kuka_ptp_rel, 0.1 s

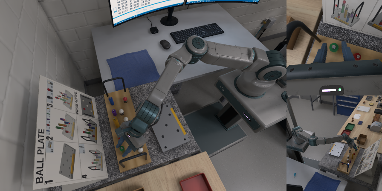R joints 33 77 80 72 88 -50 29, 824 46 979, 59 16 -79, 26 -96 0, 36. Torso joints 549. Camera 793 221 1643, -20 -49 -85, -92 40 -2

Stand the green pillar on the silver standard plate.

PTP_REL {A1 -0.05, A2 0.06, A3 -0.03, A4 -0.11, A5 -0.01, A6 0.03, A7 -0.04}
GRIP(0.0)
